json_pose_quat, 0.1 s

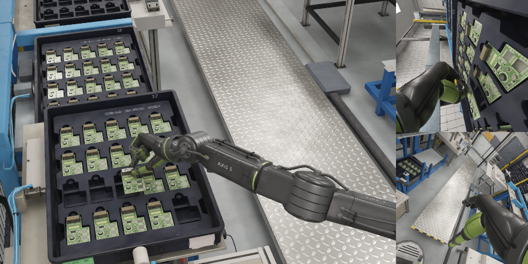R 361 22 268, 0 0 -100, 100 0 0, 96, tips 15 -12 123, 21 106 124, 4 106 125, -13 107 122, -28 104 102. L 493 827 77, 4 75 -66, -100 0 -7, 2, tips 15 -35 123, 16 -59 124, 7 -45 63, -10 -43 56, -22 -42 51. Camera -582 899 1018, 77 -17 -61, -23 -97 -1
{"right": {"position": [0.361, 0.022, 0.268], "rotation": [0.001, -0.707, -0.707, 0.001], "gripper": 0.096, "thumb": [0.015, -0.012, 0.123], "index": [0.021, 0.106, 0.124], "middle": [0.004, 0.106, 0.125], "ring": [-0.013, 0.107, 0.122], "little": [-0.028, 0.104, 0.102]}, "left": {"position": [0.493, 0.827, 0.077], "rotation": [0.313, -0.656, 0.632, 0.268], "gripper": 0.002, "thumb": [0.015, -0.035, 0.123], "index": [0.016, -0.059, 0.124], "middle": [0.007, -0.045, 0.063], "ring": [-0.010, -0.043, 0.056], "little": [-0.022, -0.042, 0.051]}}

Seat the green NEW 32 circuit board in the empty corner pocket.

{"right": {"rotation": [0.000, -0.708, -0.707, 0.000]}, "left": {"position": [0.480, 0.814, 0.079], "rotation": [0.312, -0.656, 0.633, 0.268], "gripper": 0.000, "thumb": [0.017, -0.051, 0.118], "index": [0.018, -0.044, 0.118], "ring": [-0.010, -0.042, 0.056], "little": [-0.021, -0.042, 0.051]}}
